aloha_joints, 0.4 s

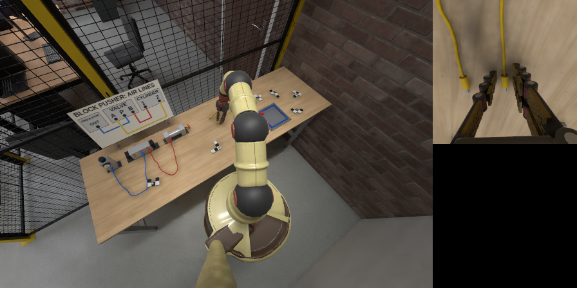R joints 30 55 30 56 10 46 -142, 635 -307 25, -4 16 -99, -97 -25 0, 30. Torso joints 412. Base. Camera 36 147 1036, 38 -27 -88, -57 -82 0
[0.521, 0.964, 0.521, 0.974, 0.170, 0.803, -2.471, 0.22, 0.412, 0.000, 0.000, 0.000]

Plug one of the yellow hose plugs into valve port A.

[0.519, 0.978, 0.519, 0.965, 0.171, 0.800, -2.468, 0.05, 0.412, 0.000, 0.000, 0.000]
